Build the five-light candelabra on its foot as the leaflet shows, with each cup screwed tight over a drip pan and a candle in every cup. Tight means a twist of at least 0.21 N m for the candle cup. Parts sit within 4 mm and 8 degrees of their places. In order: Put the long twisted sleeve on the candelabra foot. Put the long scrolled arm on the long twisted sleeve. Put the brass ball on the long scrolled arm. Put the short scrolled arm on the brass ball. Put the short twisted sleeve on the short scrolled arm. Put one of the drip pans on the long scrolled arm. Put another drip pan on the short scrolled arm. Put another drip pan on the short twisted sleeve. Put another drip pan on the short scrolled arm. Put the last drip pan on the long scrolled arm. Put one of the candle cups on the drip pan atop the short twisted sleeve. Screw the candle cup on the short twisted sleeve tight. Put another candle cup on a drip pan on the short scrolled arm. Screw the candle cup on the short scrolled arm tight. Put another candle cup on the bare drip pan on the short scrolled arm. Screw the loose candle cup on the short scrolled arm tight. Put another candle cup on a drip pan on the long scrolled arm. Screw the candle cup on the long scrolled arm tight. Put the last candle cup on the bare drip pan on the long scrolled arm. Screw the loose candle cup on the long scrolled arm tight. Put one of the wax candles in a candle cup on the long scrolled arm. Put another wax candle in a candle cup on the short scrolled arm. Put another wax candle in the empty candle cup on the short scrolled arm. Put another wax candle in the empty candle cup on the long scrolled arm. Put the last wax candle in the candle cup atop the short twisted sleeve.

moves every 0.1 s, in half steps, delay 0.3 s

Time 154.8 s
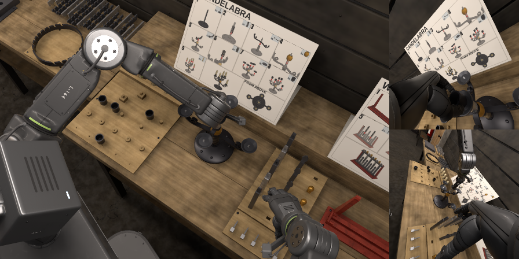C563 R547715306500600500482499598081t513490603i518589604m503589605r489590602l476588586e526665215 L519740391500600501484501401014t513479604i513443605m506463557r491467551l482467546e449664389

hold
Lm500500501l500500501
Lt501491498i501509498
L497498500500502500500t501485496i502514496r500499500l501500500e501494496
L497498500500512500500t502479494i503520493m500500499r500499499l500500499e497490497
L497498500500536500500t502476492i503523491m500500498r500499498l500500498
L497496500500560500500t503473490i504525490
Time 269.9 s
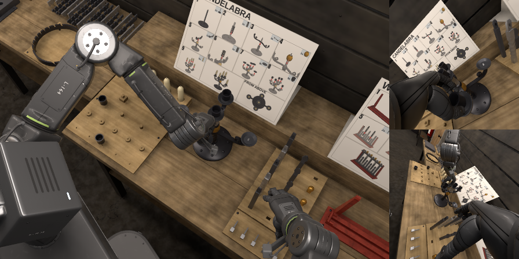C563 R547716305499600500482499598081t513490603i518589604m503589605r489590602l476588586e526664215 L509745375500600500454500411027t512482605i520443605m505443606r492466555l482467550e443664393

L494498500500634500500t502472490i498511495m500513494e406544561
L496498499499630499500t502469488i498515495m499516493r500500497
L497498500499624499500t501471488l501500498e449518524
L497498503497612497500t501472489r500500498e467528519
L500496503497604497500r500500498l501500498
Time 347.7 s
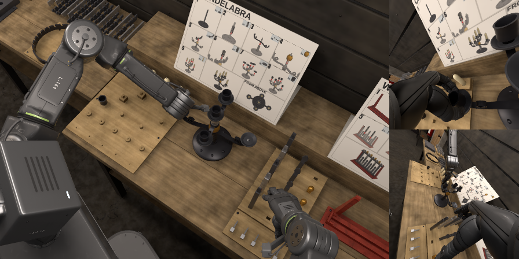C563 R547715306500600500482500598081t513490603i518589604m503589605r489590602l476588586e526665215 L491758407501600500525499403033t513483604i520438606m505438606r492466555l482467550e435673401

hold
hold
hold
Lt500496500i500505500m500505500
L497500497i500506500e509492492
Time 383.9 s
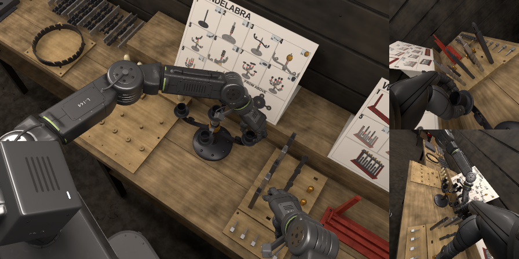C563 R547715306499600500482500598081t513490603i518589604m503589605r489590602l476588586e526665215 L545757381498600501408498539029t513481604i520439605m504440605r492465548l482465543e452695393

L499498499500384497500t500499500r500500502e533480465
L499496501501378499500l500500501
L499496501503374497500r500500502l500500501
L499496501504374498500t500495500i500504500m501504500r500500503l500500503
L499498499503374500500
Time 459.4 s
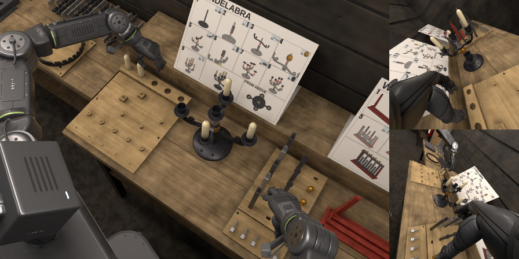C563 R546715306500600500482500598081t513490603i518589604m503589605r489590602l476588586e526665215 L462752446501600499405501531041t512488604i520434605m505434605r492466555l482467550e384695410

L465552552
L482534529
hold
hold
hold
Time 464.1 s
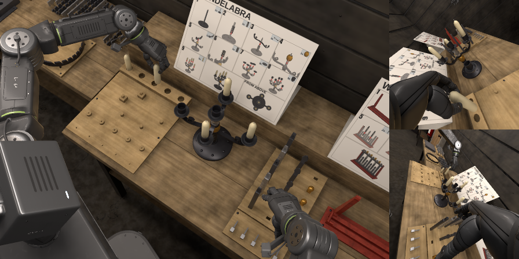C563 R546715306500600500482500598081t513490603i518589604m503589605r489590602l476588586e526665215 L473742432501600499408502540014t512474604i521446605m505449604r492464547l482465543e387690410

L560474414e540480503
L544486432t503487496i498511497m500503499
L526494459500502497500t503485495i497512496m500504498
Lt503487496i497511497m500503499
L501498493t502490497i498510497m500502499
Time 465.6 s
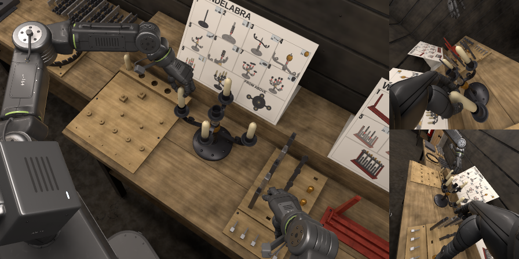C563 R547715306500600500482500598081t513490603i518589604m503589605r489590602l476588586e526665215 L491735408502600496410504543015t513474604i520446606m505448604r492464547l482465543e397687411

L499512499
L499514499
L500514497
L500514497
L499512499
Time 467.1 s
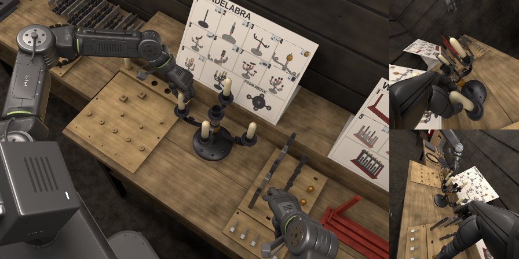C563 R546715306500600500482500598081t513490603i518589604m503589605r489590602l476588586e526665215 L491743408501600495410503543014t512474604i520446605m505449604r492464547l482465543e397690412

hold
hold
Lt501493498i499506498m500501499
L499498499500498500500t500501500i499500500m500499500
Lt500501500i500499500
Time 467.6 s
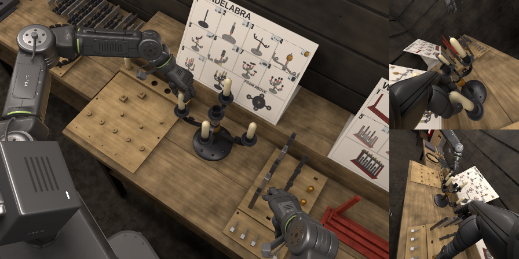C563 R546715306500600500482500598081t513490603i518589604m503589605r489590602l476588586e526665215 L491743408501600495410503543014t512474604i520446605m505448604r492464547l482465543e397690412

L499496499t500502500i500498500m500498500
L499478499500498500500t500502500i500498500m500498500
L496458502t500503500i500497500m500497500
L483442519501496499500t500507501i500493500m500492501r500502502l500502502
L467438540503492500500t501503501i500498500m500496501r500501503l500501502
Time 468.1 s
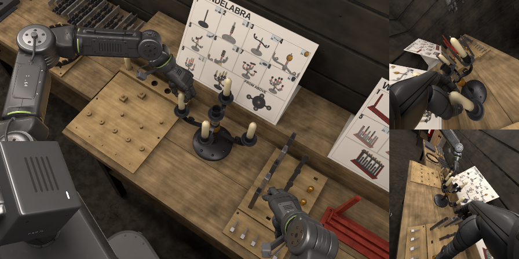C563 R546715306500600500482500598081t513490603i518589604m503589605r489590602l476588586e526665215 L491742408501600495409503542020t511477604i520444605m505446604r492464547l482465543e397690412

L446458564506488500500t501506500i500495500m500493501r500502506l500501504
L430484582506486500500t501502500i500499500m500497501
L419510591506486500500t501504500i500496500m500496500r500500503
L414524594506486500500t500502500i500498500r500500502l500500501e446512489
L416532594506486500500t500503500i500497500m500497500r500500502l500500501e454506489
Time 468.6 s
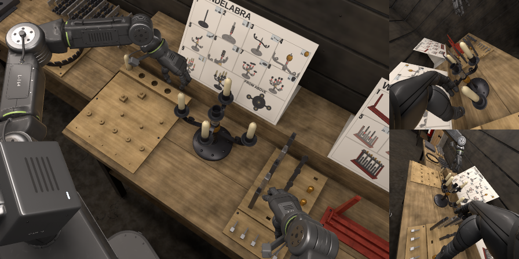C563 R546715306500600500482499598081t513490603i518589604m503589605r489590602l476588586e526665215 L481732420502600498406503535034t512484604i520437605m505437605r492466553l482466547e390688411

L419540591507486501500l500500501
L420544590507486501500t500502500l501501502
L422548588507486501500i500499500
L423552587507486501500
L423556587507486501500
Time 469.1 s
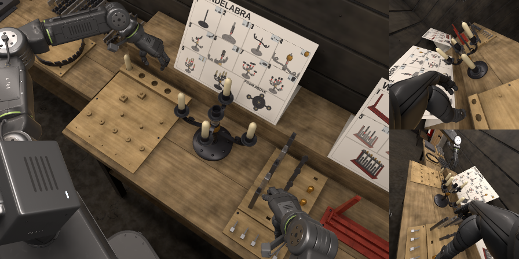C563 R546715306500600500482500598081t513490603i518589604m503589605r489590602l476588586e526665215 L465739439503600502404502526040t512487604i520434605m505434605r492466555l482467549e379691409

L424560585507486501500
L426564584507486501500
L430568582508486499500
L435572576508486499500
L448570558
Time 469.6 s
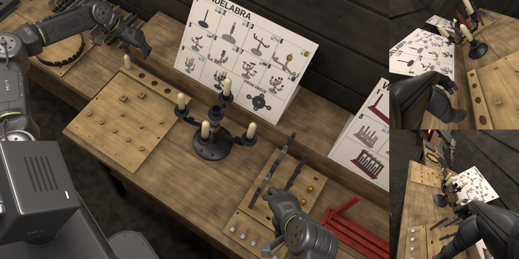C563 R546715306500600500482500598081t513490603i518589604m503589605r489590602l476588586e526665215 L449752459502600506401501516041t512488604i520434605m505434605r492466555l482467550e377695408

L463562539
L480540520
L491520508501498501500
hold
hold
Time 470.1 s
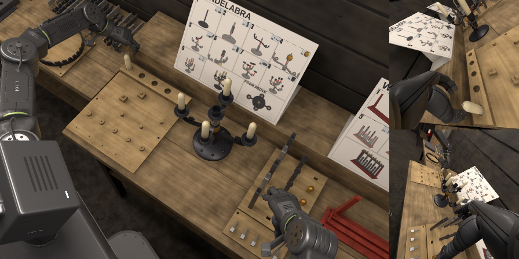C563 R546715306500600500482500598081t513490603i518589604m503589605r489590602l476588586e526665215 L438766471502600510401501510041t512488604i520434605m505434605r492466555l482467550e383701409

hold
L501508496
L501520496
L501528496e517508505
L500528497
L499528499
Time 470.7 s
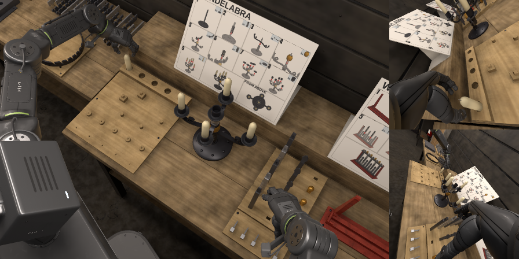C563 R546715306500600500482500598081t513490603i518589604m503589605r489590602l476588586e526665215 L438769472501600510400500510041t512488604i520434605m505434605r492466555l482467550e384702409

L500526497t500497500i500503500m500503500
L500520497501500501500t500491500i500509500m500508500
L500508497t500497500i500501500m500501500
L500500497501502501500t501491499i499504499m500504499r500500499l500500499
Lt500497500i500505500m500504500r500500501l500500501
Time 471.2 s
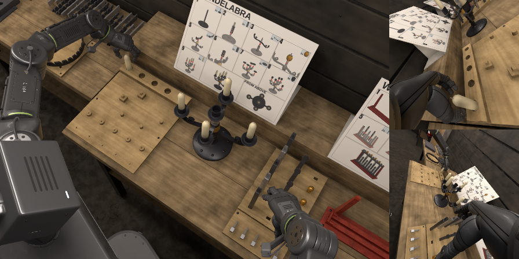C563 R546715306500600500482500598081t513490603i518589604m503589605r489590602l476588586e526665215 L438775472501600510400500510038t512486605i520435605m505436605r492466555l482467550e386704409

L500498497500502500500t500492500i500511500m500510500r500500501l500500501
Lt500498500i500501500m500501500r499500500
Lt501488497i499504498m500505498r500500498l500500498
Lt502482494i499507497m500507497
Lt501486496i499508498m500506498r500500497l501500498
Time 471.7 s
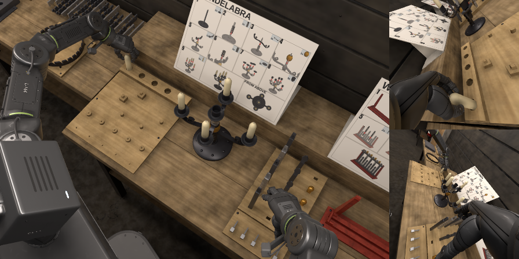C563 R546715306500600500482500598081t513490603i518589604m503589605r489590602l476588586e526665215 L438776472501599510401500511019t513477605i520445606m505445605r492466556l482467550e387704410

Li499509498m500505498l501499498
Lt501487496m500505498r500500498
L499494499m500506498r500500498l500500498
L499474499t501486495i499509497r500500498l500500498
L500452497
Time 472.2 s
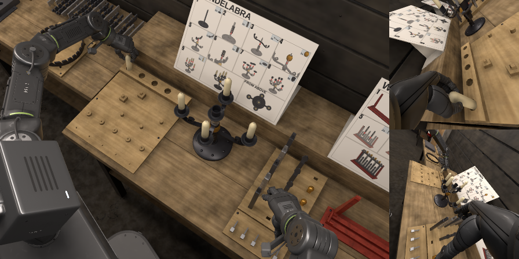C563 R546715306500600500482500598081t513490603i518589604m503589605r489590602l476588586e526665215 L439776472501599510401500511015t513473604i520445605m505446604r492466552l482466547e387704410

L501434496t501485495m500506498r500500498l500500498
L507426493
L530418481t502485495i498509498m500507498r500499498l500499498
L556412470499500499500r500499498
L581414457
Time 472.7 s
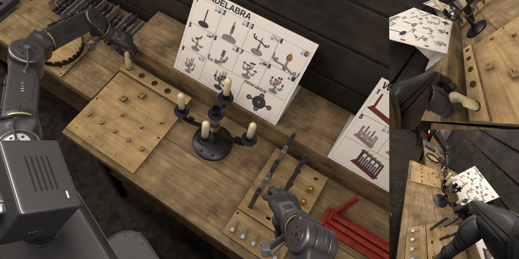C563 R546715306500600500482500598081t513490603i518589604m503589605r489590602l476588586e526665215 L439766471501599510401500511015t512473604i521445605m505447604r492466550l482467544e383700409

L595420450t502484494i498510497m500507497r500499499
L601428443499500499500
L603434439
L599438433497500497500e533476505
L601440429e537474506
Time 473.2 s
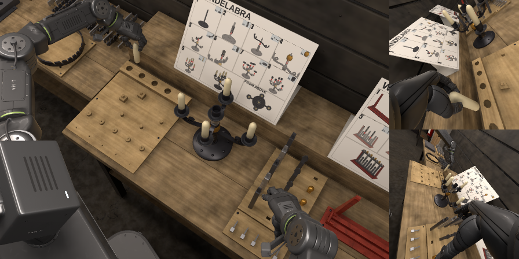C563 R546715306500600500482500598081t513490603i518589604m503589605r489590602l476588586e526665215 L454750464501600510401500511015t513473604i520445605m505447605r492465548l482465543e383694410

L598444426e539472505
L597446421499500499500e546474506
L593446417e547472504
L590448411497500497500
L585450407
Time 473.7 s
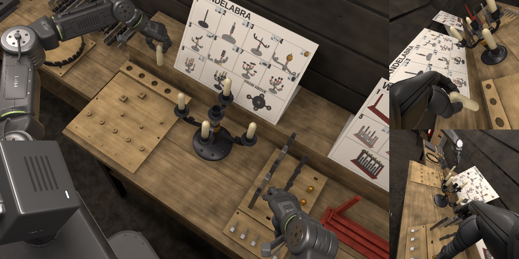C563 R546715306500600500482500598081t513490603i518589604m503589605r489590602l476588586e526665215 L478736448502600508401501510014t513473604i520445605m505447605r492465547l482465543e390688411

L581452403
L577454398e551468497
L574456395499500499500e558466495
L570458391497500497500e555466492
L566460390e557466489
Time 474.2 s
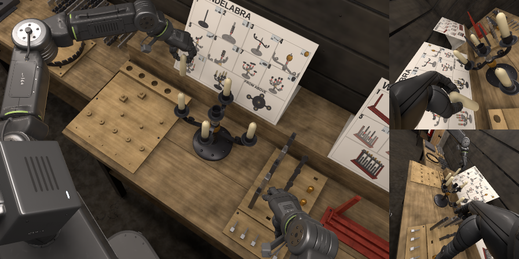C563 R546715306500600500482500598081t513490603i518589604m503589605r489590602l476588586e526665215 L495727430503600507401502510014t513473604i520445605m505447605r492465547l482465543e401682411

L561462389
L559464392499500499500
L550474405
L536484423
L521492452
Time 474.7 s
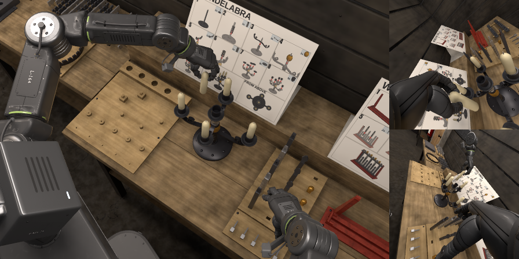C563 R547715306500600500482500598081t513490603i518589604m503589605r489590602l476588586e526665215 L511718406503600506401503510014t513473604i520445605m505447604r492465547l482465543e413675409

hold
hold
hold
hold
hold
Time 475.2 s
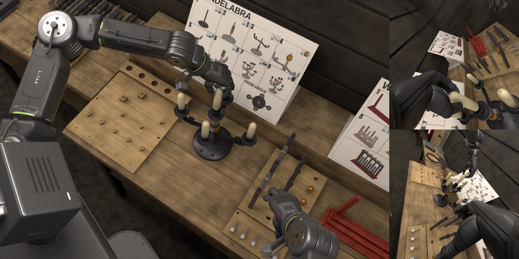C563 R547715306500600500482500598081t513490603i518589604m503589605r489590602l476588586e526665215 L517715393504600506401503510014t513473604i520445605m505447604r492465547l482465543e419672407

hold
L497500500
L496500502
hold
hold
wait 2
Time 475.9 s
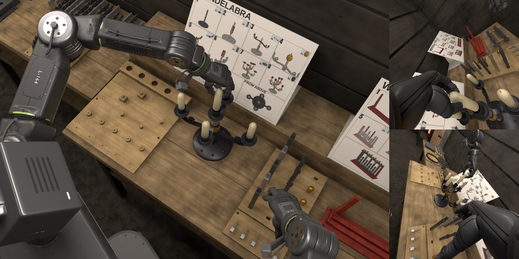C563 R547715306500600500482500598081t513490603i518589604m503589605r489590602l476588586e526665215 L517715393504600506401503510014t513473604i520445605m505447604r492465547l482465543e419672407

L497502500499500499500
L497506503
L496510504498500496500
L496512504e499502501
L497512503
L499512501499500499500t501485495m499508496r500499499l500499500
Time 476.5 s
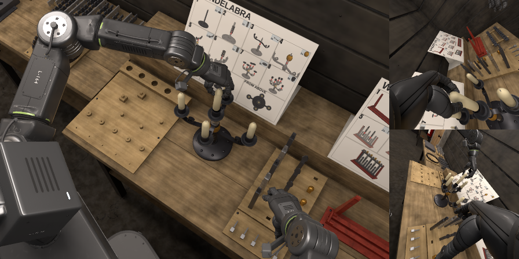C563 R547715306500600500482500598081t513490603i518589604m503589605r489590602l476588586e526665215 L517717394505600505401505510014t513473604i520445605m505447604r492465547l482465543e418673407

L499512499
L499512499
L497512500
L497512500
L497512500
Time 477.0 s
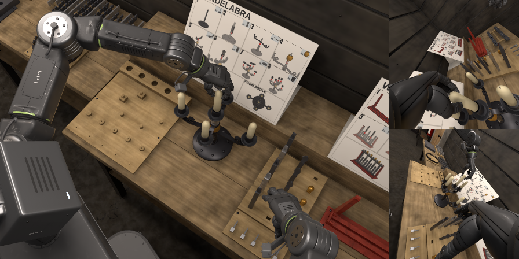C563 R547715306500600500482500598081t513490603i518589604m503589605r489590602l476588586e526665215 L517719394506600504401505510014t513473604i519445605m504448604r492464547l482465543e418674408

L499512499i499510497m500506497
L499512499
L499514499
L497514500
L496512499
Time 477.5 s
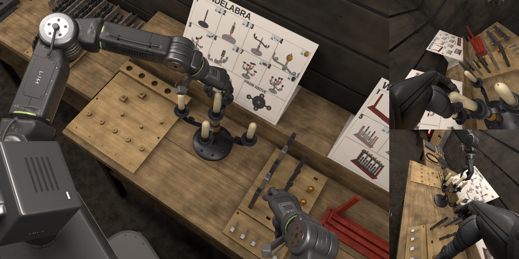C563 R547715306500600500482500598081t513490603i518589604m503589605r489590602l476588586e526665215 L517723394506600504401505510014t513473604i520445605m504448604r492464547l482465543e418675408

hold
hold
L499502499
hold
L497500500
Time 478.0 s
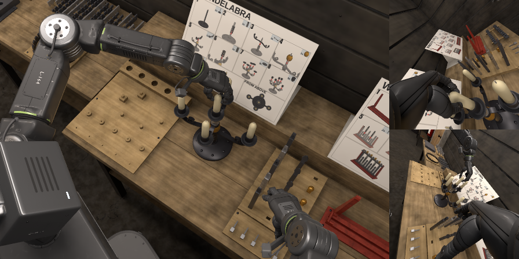C563 R546715306500600500482500598081t513490603i518589604m503589605r489590602l476588586e526665215 L517724394506600504401505510014t513473604i520445605m504448604r492464547l482465543e418676408

hold
hold
hold
hold
hold
hold
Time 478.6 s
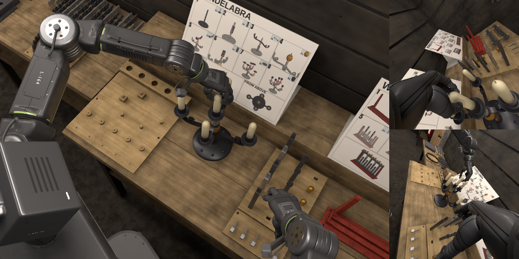C563 R547715306500600500482500598081t513490603i518589604m503589605r489590602l476588586e526665215 L517724394506600504401505510014t513473604i520445605m504448604r492464547l482465543e418676408

L500500500t500493498i499505499m500503499
L500500500500498500500t500501500i500499500m500499500
hold
L497496500t500501500i500498500m500498500
L496476499t500502500i500498500m500498500
L494454498500498500500t500503500i500497500m500497500
L487432499t500508500i500493500m500492501r500501501l500500502
L476422508500494500500t500508500i500495500m501493501r500502505l500502504
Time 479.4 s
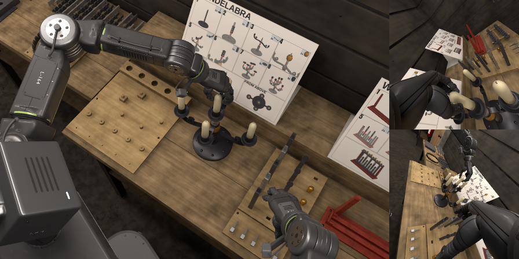C563 R547715306500600500482500598081t513490603i518589604m503589605r489590602l476588586e526665215 L517722394506600504401505509020t512476604i520442605m504445604r492464547l482465543e418676408

L447430530499490501500m501495501r500501504l501503504
L415448550497486503500r500501503l501502504e424490507
L392468565495484503500t500505500i500495500m500494500r500500502l500500502e401502509
L381480571495482503500t500502501i500498500m500497500l500500502
L380490572496482504500t500507501i500493500m500493500r500500502
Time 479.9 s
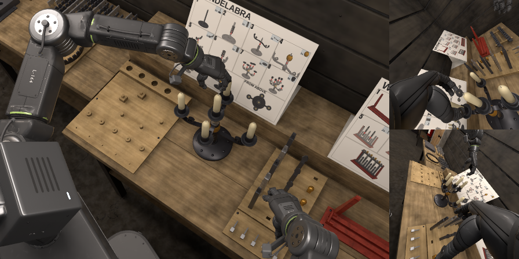C563 R547715306499600500482499598081t513490603i518589604m503589605r489590602l476588586e526665215 L510709399505600504400505503035t512484604i520437605m505437605r492466551l482467547e410672408

L380494572496482504500t500502500i500498500m500498500
L380500572496482504500t500507500i500493500m500493500r500500502l500500501
L382500569496484504500t500502500i500498500m500498500
L397502561496488504500t501507500i500494500m500494500r500500502
L418504547499492504500t501511500i500490500m500490500
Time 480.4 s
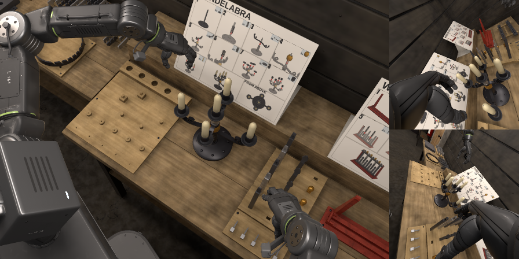C563 R546715306499600500482499598081t513490603i518589604m503589605r489590602l476588586e526665215 L482707416503600501401503488051t512492605i520429606m505429605r492466554l482467550e386677409

L451504528t500515499i500485499m500485500
Lt500513498i500488499m500487500
L493498502i500493499m500492500
L499498499
hold
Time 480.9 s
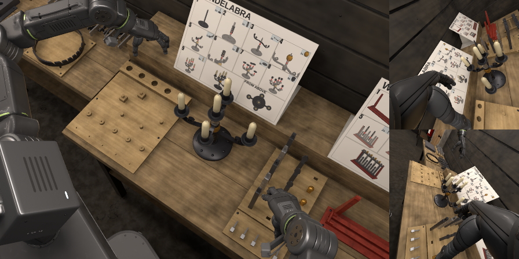C563 R546715306500600500482500598081t513490603i518589604m503589605r489590602l476588586e526665215 L468708424501600500401501484081t512508604i520412605m505412605r492466556l482467550e375683406

hold
hold
hold
hold
hold
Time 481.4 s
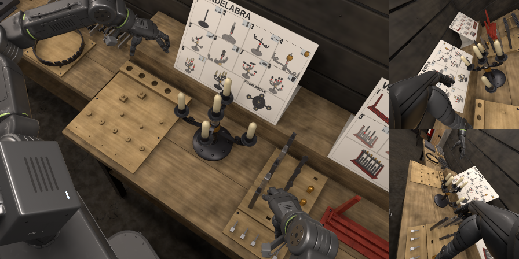C563 R546715306500600500482500598081t513490603i518589604m503589605r489590602l476588586e526665215 L468708424500600500401500484081t513510603i520411604m505411605r492466556l482467550e375683406

hold
hold
hold
hold
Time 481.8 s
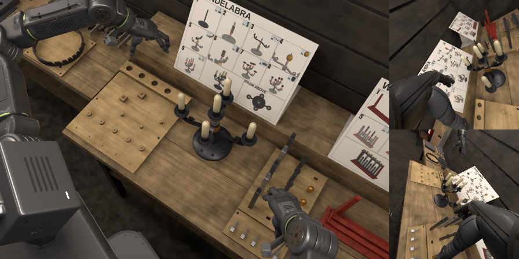C563 R546715306500600500482500598081t513490603i518589604m503589605r489590602l476588586e526665215 L468708424500600500401500484081t513510603i520411604m505411605r492466556l482467550e375683406

hold
hold
hold
hold
hold
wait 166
done
